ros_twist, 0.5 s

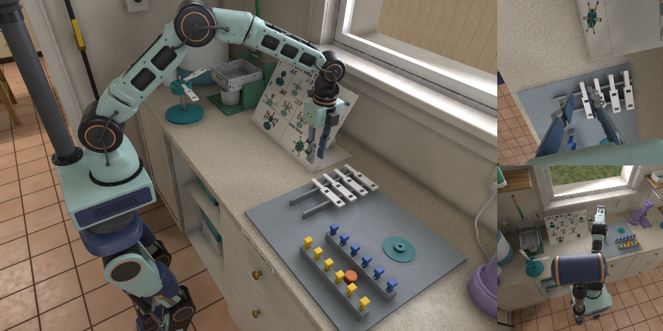R 575 -232 148, 0 1 -100, 100 0 0, 30. Base. Camera -38 -853 793, 40 67 -63, 86 -52 0

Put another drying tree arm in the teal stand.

twist: {linear: {x: 0.005, y: -0.030, z: -0.104}, angular: {x: 0.00, y: 0.00, z: 0.00}}
gripper: {position: 0.030}
cmd_vel: {linear: {x: 0.000, y: 0.000}, angular: {z: 0.000}}
